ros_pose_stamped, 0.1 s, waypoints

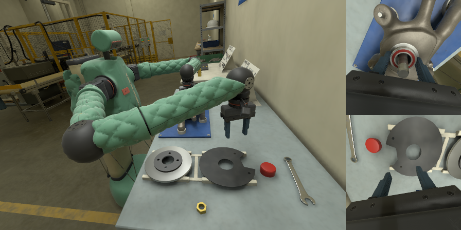R 820 -431 165, 1 -1 -100, -94 -34 -1, 60. L 587 -36 122, 0 0 -100, -90 -45 0, 59. Base. Camera 729 -973 535, -24 86 -45, 97 21 -12
right_pose: {position: {x: 0.8202, y: -0.4312, z: 0.1648}, orientation: {x: 0.819, y: -0.574, z: 0.006, w: 0.001}}
right_gripper: {position: 0.0597}
left_pose: {position: {x: 0.5872, y: -0.0363, z: 0.1220}, orientation: {x: -0.850, y: 0.526, z: 0.001, w: 0.000}}
left_gripper: {position: 0.0590}
base: {forward: 0.0000, left: 0.0000, turn_left: 0.000}

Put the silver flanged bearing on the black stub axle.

right_pose: {position: {x: 0.8205, y: -0.4308, z: 0.1646}, orientation: {x: 0.819, y: -0.574, z: 0.006, w: 0.002}}
left_pose: {position: {x: 0.5876, y: -0.0364, z: 0.1224}, orientation: {x: -0.849, y: 0.528, z: 0.001, w: -0.002}}
left_gripper: {position: 0.0720}
base: {forward: 0.0001, left: 0.0000, turn_left: 0.000}
